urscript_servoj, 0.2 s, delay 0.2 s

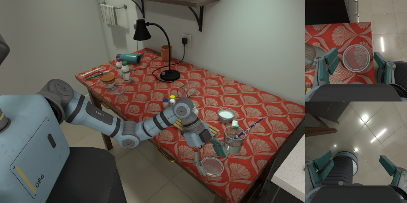R joints 70 0 45 0 -115 0, 553 -212 67, 0 0 -100, 0 -100 0, 120. L joints 39 7 89 29 -99 -37, 553 169 26, 44 -36 -82, -70 -71 -7, 96. Torso joints 189. Camera 417 -304 651, -10 80 -59, 99 7 -7
servoj([1.2145, -0.0002, 0.7936, -0.0002, -2.0087, 0.0004]) # right
rq_move(0) # right
servoj([0.6817, 0.1240, 1.5515, 0.4976, -1.7262, -0.6530]) # left
rq_move(51) # left
set_torso([0.189])

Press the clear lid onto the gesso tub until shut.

servoj([1.2148, -0.0005, 0.7926, -0.0004, -2.0081, 0.0004]) # right
servoj([0.6650, 0.1240, 1.5561, 0.4974, -1.7044, -0.6609]) # left
